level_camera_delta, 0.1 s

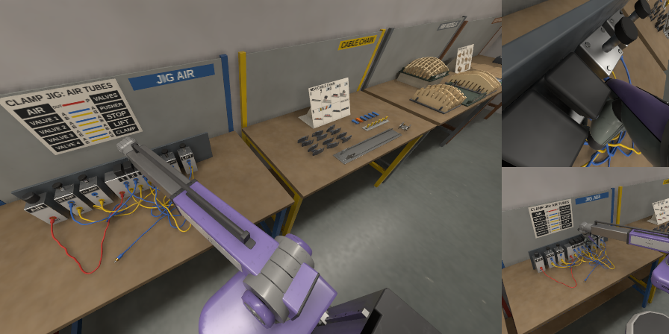R -514 745 618, -30 92 -26, 80 39 46, 0, tips 19 35 105, 20 59 103, 7 32 69, -8 29 64, -17 31 56. Base. Camera 838, 0 73 68, 100 0 0

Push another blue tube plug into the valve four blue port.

R500500499500500500501t499495500i499505501m500500501r500500501l500500501
